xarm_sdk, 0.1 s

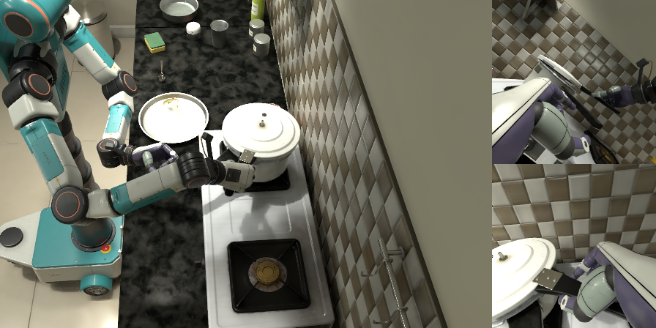R 607 -376 315, 19 64 -75, 95 -31 -2, 11, tips 16 21 122, 16 62 122, 7 33 70, -8 29 64, -15 32 55. L 401 -311 251, 57 -82 0, -79 -55 -26, 28, tips 15 -15 122, 15 -80 123, 6 -36 87, -9 -31 78, -18 -32 70. Camera 469 -1249 1451, 10 61 -78, 99 -10 5
right.set_servo_cartesian([606.7, -376.0, 315.5, -178.4, -41.7, 70.7])
right.set_gripper_position(101)
right.move_thumb(16.3, 21.1, 121.9)
right.move_index(15.8, 61.5, 122.1)
right.move_middle(7.1, 32.6, 70.1)
right.move_ring(-8.0, 29.0, 63.9)
right.move_little(-15.5, 31.6, 54.5)
left.set_servo_cartesian([400.7, -310.7, 250.6, -90.9, -74.9, -144.4])
left.set_gripper_position(257)
left.move_thumb(15.1, -15.1, 121.9)
left.move_index(15.1, -80.0, 123.1)
left.move_middle(6.1, -36.4, 87.4)
left.move_ring(-8.6, -30.9, 78.4)
left.move_little(-18.2, -32.1, 70.4)

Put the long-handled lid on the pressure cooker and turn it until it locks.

right.set_servo_cartesian([605.7, -377.6, 312.1, -178.3, -43.0, 70.9])
right.set_gripper_position(0)
right.move_thumb(18.3, 58.1, 104.9)
right.move_index(21.9, 30.1, 109.0)
right.move_middle(7.1, 32.7, 70.1)
right.move_ring(-7.8, 28.6, 63.6)
right.move_little(-16.3, 30.8, 56.3)
left.set_servo_cartesian([400.4, -310.3, 250.9, -90.8, -74.9, -144.5])
left.move_index(14.6, -80.2, 123.0)
left.move_middle(6.1, -37.1, 86.9)
left.move_ring(-8.7, -30.6, 78.0)
left.move_little(-17.5, -32.3, 70.7)
